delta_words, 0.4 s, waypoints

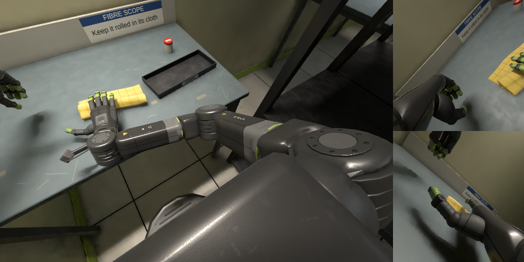R -310 513 332, -19 87 45, -40 -48 78, 87, tips 115 46 47, 27 143 97, 4 153 102, -18 145 97, -40 123 85. L -518 391 320, 0 100 0, 26 0 -96, 26, tips 15 -26 124, 21 -67 125, 4 -67 125, -12 -67 122, -27 -69 109. Base. Camera 1322, 4 86 50, 100 -4 0

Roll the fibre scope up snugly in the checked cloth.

R left 2 down 22 near 2 cw 3 close 1t500500500i500500500m500500500r500500501l500500500 L right 0 close 1t500500500i500500500m500500500r500500500l500499500 B500500500
